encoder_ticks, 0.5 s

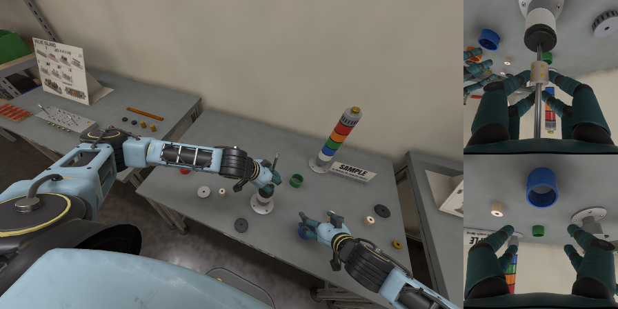R joints 28 63 -74 127 5 -47 -29, 420 -148 112, 62 29 -73, -42 91 0, 80, tips 18 -48 131, 19 48 131, -19 48 131, -19 -48 131. L joints 56 47 -83 121 35 -52 -48, 465 31 192, 49 -46 -74, 67 74 -1, 18, tips 18 15 130, 19 -19 131, -19 -6 130, -19 5 130. Torso joints 754. Base. Camera 123 30 708, 57 26 -78, 41 -91 0
2368,2762,1203,3488,2108,1518,1722,80,18,-48,131,19,48,131,-19,48,131,-19,-48,131,2683,2578,1107,3421,2447,1462,1496,18,18,15,130,19,-19,131,-19,-6,130,-19,5,130,754,0,0,2048

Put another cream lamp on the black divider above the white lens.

2369,2762,1203,3488,2109,1518,1721,80,18,-48,131,19,48,131,-19,47,131,-19,-47,131,2644,2561,1090,3375,2396,1503,1501,3,18,5,127,19,1,123,-19,11,121,-19,-11,121,754,0,0,2048
